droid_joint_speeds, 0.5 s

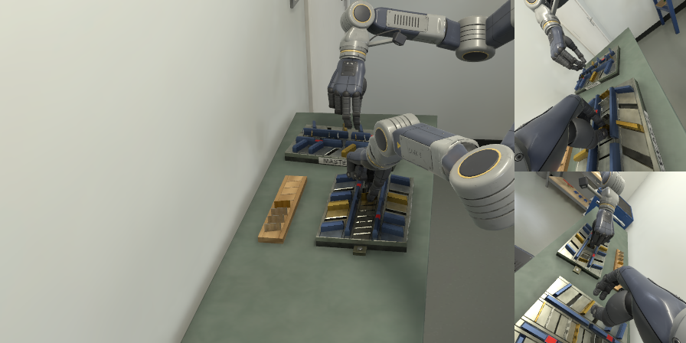R joints 43 59 -63 75 85 -87 -62, 517 -168 103, 0 0 -100, 9 100 0, 16, tips 15 31 125, 24 62 125, 6 62 125, -10 40 66, -22 39 60. L joints 50 67 -106 102 66 -35 -14, 457 53 38, 17 -7 -98, -38 92 -13, 0, tips 15 -41 124, 16 -56 126, 7 -45 63, -10 -43 56, -22 -41 51. Torso joints 646. Base. Camera 305 1344 759, 26 -85 -45, -97 -25 -8

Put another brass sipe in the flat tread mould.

[0.00, 0.00, 0.00, 0.00, 0.00, 0.00, 0.00, 0.83, 0.000, 0.000, 0.000, 0.000, 0.000, 0.000, 0.000, 0.000, 0.000, 0.000, 0.000, 0.000, 0.000, 0.000, 0.000, 0.00, 0.00, 0.00, 0.00, 0.00, 0.00, 0.00, 0.95, 0.000, 0.016, 0.000, -0.002, -0.009, -0.002, 0.000, 0.002, 0.014, 0.001, 0.003, 0.012, 0.000, 0.002, 0.009, 0.000, 0.000, 0.000, 0.000]
